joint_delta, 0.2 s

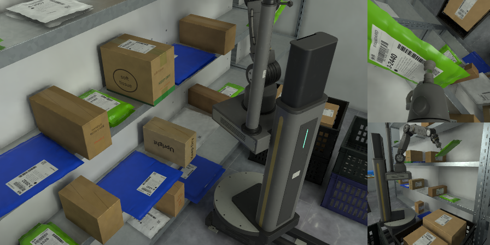R joints -2 18 -59 103 -148 -36 37, 435 -396 1065, 40 -40 -82, -85 19 -50, 0. Torso joints 427. Base. Camera -913 1046 1781, 67 -43 -60, -54 -84 0

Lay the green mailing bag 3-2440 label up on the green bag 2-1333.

R496496495497496497503500 T484
